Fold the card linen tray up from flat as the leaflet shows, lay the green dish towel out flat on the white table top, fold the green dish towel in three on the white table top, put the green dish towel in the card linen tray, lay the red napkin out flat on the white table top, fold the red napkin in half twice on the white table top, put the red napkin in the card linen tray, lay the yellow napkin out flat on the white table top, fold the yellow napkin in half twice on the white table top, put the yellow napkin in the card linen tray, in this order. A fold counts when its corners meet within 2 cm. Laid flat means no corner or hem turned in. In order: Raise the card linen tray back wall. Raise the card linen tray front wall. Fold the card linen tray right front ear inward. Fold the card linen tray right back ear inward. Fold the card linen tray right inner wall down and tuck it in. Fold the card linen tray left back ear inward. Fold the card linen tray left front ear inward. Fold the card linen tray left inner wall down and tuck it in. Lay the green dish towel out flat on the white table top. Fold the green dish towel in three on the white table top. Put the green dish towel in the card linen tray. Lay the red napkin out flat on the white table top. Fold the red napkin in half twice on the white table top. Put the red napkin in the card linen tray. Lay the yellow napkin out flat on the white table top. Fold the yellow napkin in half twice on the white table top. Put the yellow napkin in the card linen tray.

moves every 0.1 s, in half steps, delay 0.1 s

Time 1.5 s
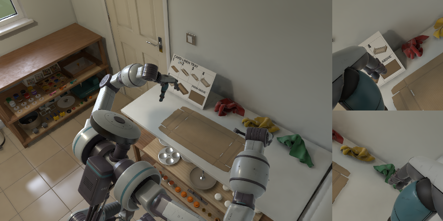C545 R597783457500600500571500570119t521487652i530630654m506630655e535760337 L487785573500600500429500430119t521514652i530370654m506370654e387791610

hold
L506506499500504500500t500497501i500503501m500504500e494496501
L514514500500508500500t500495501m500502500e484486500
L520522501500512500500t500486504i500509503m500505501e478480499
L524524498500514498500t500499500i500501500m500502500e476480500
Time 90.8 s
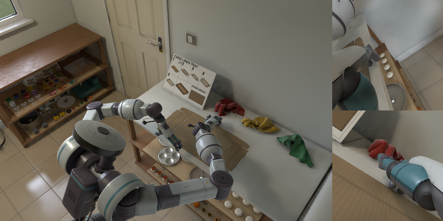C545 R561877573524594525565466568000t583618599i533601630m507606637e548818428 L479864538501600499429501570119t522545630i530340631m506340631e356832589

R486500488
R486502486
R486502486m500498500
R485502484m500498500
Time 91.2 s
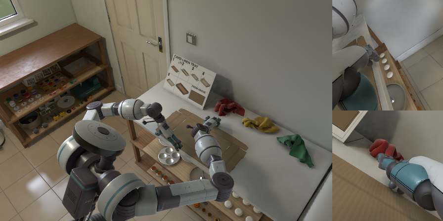C545 R559877571524594525565466568000t583618599i533601630m507606637e549818426 L479864538501600499429501570119t522545630i530340631m506340631e356832589

R485502484
R485502484
R486502486m501498501
R486502486
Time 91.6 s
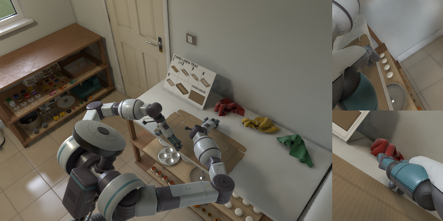C545 R556877567524594525565465568000t583618599i533601630m507605637e549819423 L479864538501600499429501570119t522545630i530340631m506340631e356832589

R484502486
R486502486m500497500
R486502486
R488502486
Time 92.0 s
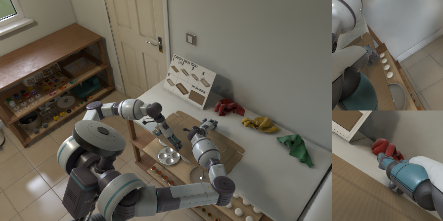C545 R553876565524594525565465568000t583618599i533601630m508606638e550820421 L479864538501600499429501570119t522545630i530340631m506340631e356832589

R488502488
R490502489m499498499
R490502489
R490502489
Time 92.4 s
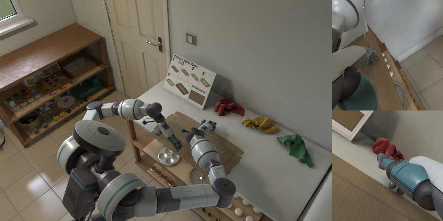C545 R550876562524594525565466568000t583618599i533601630m507604638e550820419 L479864538501600499429501570119t522545630i530340631m506340631e356832589

R491500491
R491500491
R493500493m500500501
R495502495
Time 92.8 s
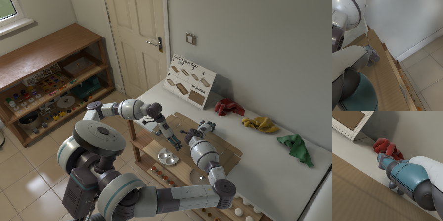C545 R548876560524594524565466568000t583618599i533601630m506604637e550821417 L479864538501600499429501570119t522545630i530340631m506340631e356832589

hold
hold
R500502500m501500500
L500500498
R507496503497500505500 L490504489
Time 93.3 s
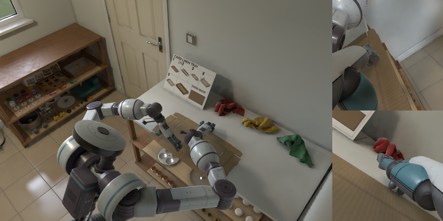C545 R548876559524594524565466568000t583618599i533601630m507605638e550821417 L479864538501600499429501570119t522545630i530340631m506340631e356832589

R513490504493500507500 L481506481502500502500
R519486503491500509500 L476510473505500503500
R522484501489500510500m499500500 L476510473505500505500
R525484494488502512500 L481514479
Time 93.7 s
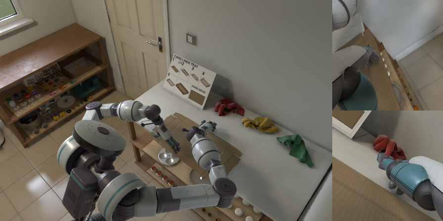C545 R550875560519596520566472569000t583618599i533601630m507605638e550819418 L475866534500600502429499570119t522545630i530340631m506340631e355832589

R527486492486502514500 L486514486503500504500
R528490488486500514500e506472497 L491518493
R532494483488500512500e505474495 L496520499
R529500479489500510500e505480491 L498520500
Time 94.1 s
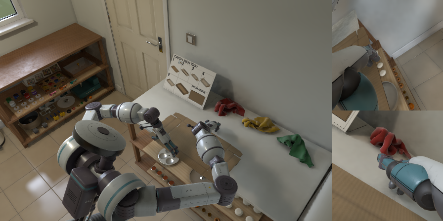C545 R555873557510599510569485571000t583618599i533601630m506605638e551814418 L473869531498600503429496570119t522545630i530340631m506340631e354832589

R523500480491500509500 L502514500
R514500488493500507500 L502508500
hold
hold
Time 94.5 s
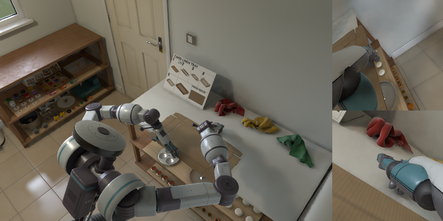C545 R559873554505600505569493572000t583618599i533601630m506605638e552811417 L473872531498600503429496570119t522545630i530340631m506340631e354834588

R498500500
hold
L500502500
L500504500
L500508500
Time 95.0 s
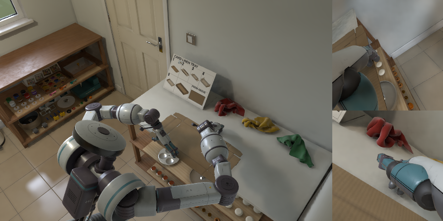C545 R559873554505600505570493572000t583618599i533601630m506605638e552811417 L473872531498600503429496570119t522545630i530340631m506340631e354834588

L500510500
L500510500
L500510500
L500510500
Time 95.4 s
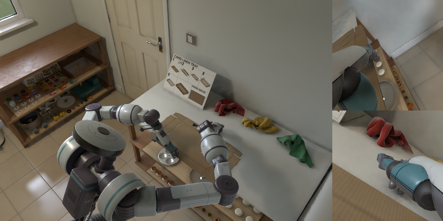C545 R559873554505600505570493572000t583618599i533601630m506605638e552811417 L473873531498600503429497570119t522545630i530340631m506340631e353835588

L500512500
L500510500m500500501
L500508500
hold
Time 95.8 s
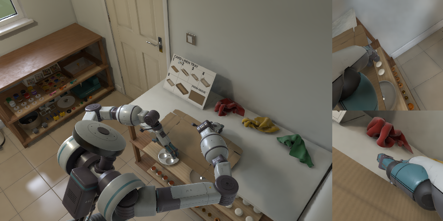C545 R559873554505600505570493572000t583618599i533601630m506605638e552811417 L473875531499600503429497570119t522545630i530340631m506340631e353836587

hold
hold
R497500496
R493502495 Lm500499501
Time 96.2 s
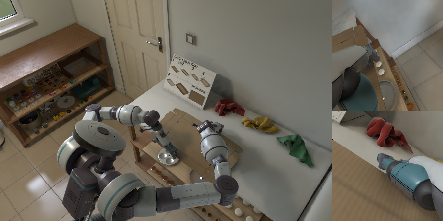C545 R559873554505600505570493572000t583618599i533601630m506605638e552811417 L473875531499600503429497570119t522545630i530340631m506340631e353836587

R491502491
R491502491 L498500498
R490502489
R488502490 Lm499501501
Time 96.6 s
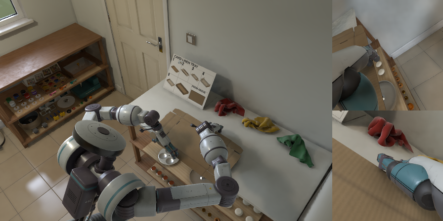C545 R557873552505600505570493572000t583618599i533601630m506605638e552811416 L473875531499600503429497570119t522545630i530340631m506338632e352836587

R488500488
R490500487 L500500500m500502501
R490502487
R490502489 L502500500
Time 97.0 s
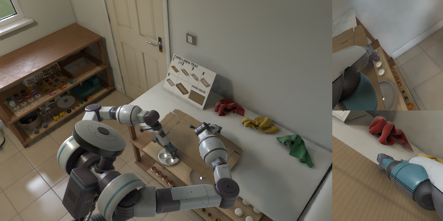C545 R555873549505600505570493572000t583618599i533601630m506605638e552811414 L473875531499600503429497570119t522545630i530340631m506338632e352836587

R491500491
R493500493 Lm500502501
Lm500502500
R498502498
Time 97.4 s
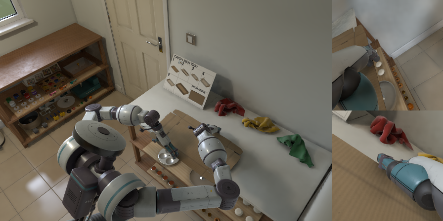C545 R553873548505600505570493572000t583618599i533601630m506605638e553812412 L473875531498600503429497570119t522545630i530340631m506339632e353835588

Lm499502500
Ri500499500
L500498500
Ri500498500 L500486500
L502472502m499501501e507482505
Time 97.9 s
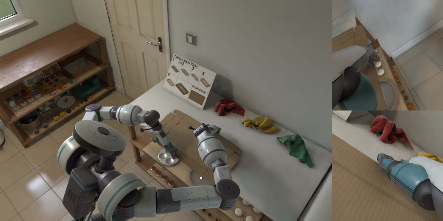C545 R553873548505600504570494572000t583618599i533601630m506605638e552812412 L473874531498600503429497570119t522545630i530340631m506340631e353835588

L509468509500500500500m500499500e509480507
L517470516498500498500
L529474528
Ri500500499 L538474539498500498500m500499500
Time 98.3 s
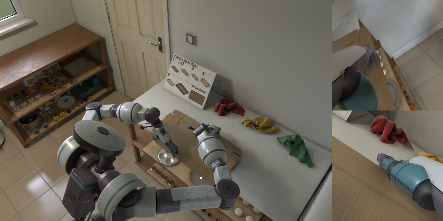C545 R553873548505600504570494572000t583618599i533600630m506605638e552811412 L474869533498600502429497570119t522545630i530340631m506341632e355832588

Ri500501499 L545480544498500498500
L548484547498500498500
Ri500501500 L546488550500500498500
L546490550e533490503
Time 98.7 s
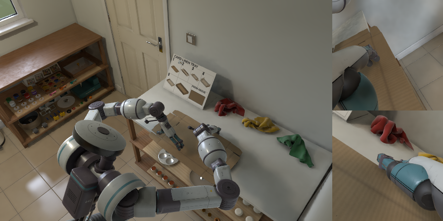C545 R553873548505600504570494572000t583618599i533600629m506605638e552811412 L483864541499600500429499570119t522545630i530340631m506340632e361832589

L546490550
L550488549
L550494549
Ri500500501 L548496547
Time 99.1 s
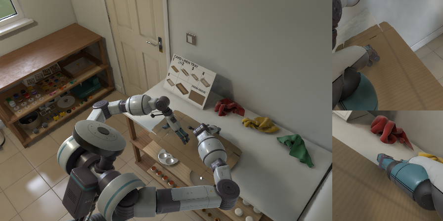C545 R553873548505600504570493572000t583618599i533600629m506605638e552812412 L493862552500600500429500570119t522545630i530340631m506340632e369830589

L543500542
L540498538
L536502535e530492497
L533504531e528492498
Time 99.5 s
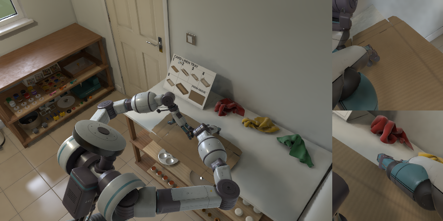C545 R553873548505600504570494572000t583618599i533601630m506605638e552812412 L502862561500600500429500570119t522545630i530340631m506340632e378830588

L529508530e526496496
L526510526e524500496
L517506518
Ri500500499
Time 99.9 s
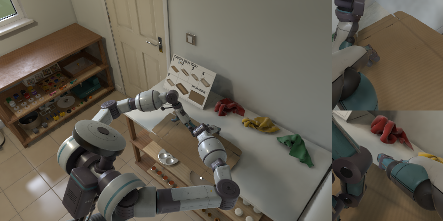C545 R553873548505600505570493572000t583618599i533601630m506605638e552811412 L509863567500600500429500570119t522545630i530340631m506340632e383829587

hold
hold
L500500500
L500502502
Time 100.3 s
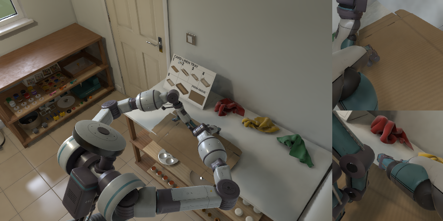C545 R553873548505600505569493572000t583618599i533600629m506605638e552812412 L509863568500600501429499570119t522545630i530340631m506340632e384829587

L500506500
L498510498
L497514496
L497518496
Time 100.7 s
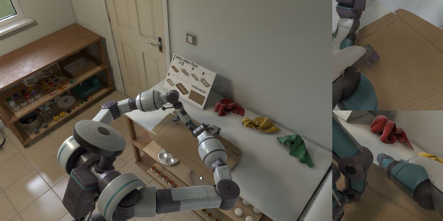C545 R553873548505600505570494572000t583618599i533600629m506605638e553812412 L509864568500600501429499570119t522545630i530340631m506340632e384830587

L497520496
Ri500500501 L496518499
L498514498
L498512498
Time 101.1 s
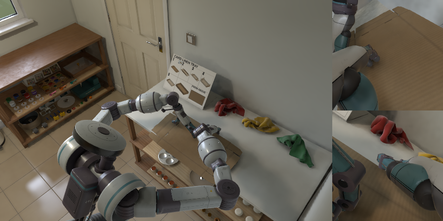C545 R553873548505600505570494572000t583618599i533601630m506605638e553812412 L509868567500600501429499570119t522545630i530340631m506340632e383832587

hold
L500506500
Ri500500499 L500504500
hold
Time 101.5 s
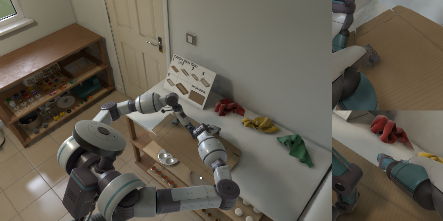C545 R553873548504600504570494572000t583618599i533601631m506605638e552812412 L509869567501600500429500570119t522545630i530340631m506339631e382832587

Lm501501501
R498498498 L500504500
R497498496 L500506500
R497498496 L500508500
R495498497 L500508500
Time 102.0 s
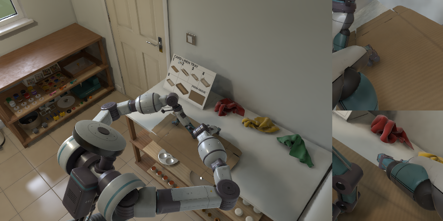C545 R553873547504600504570494572000t583618599i533601630m506605638e553812412 L509870567501600500429501570119t522545630i530340631m507339631e382833587

R495498497 L500508500m499502501
R495498497i500499499 L500508498
L500508500
R498498498
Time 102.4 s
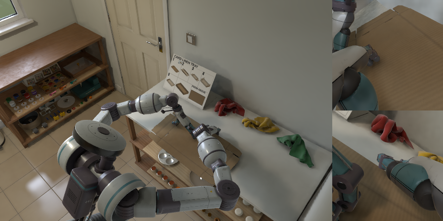C545 R552873546504600504570494571000t583618599i533602630m506605638e553812411 L509870566501600500429501571119t522545630i530340631m507339631e382833586

Lm498502502
Ri500498499 Lm497502502
L500508500t499499500
L500514500
Ri501498500 L500522502m497502502
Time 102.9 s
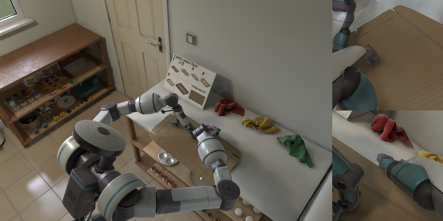C545 R552873546504600504570494571000t583618599i533601629m506605638e553812411 L509870566502600500429501571119t521545630i530340631m507339631e382833586

Ri501498500 L500526502
Ri501497499 L500526502m497503502
L500526502
L500528502t500499500m497503503
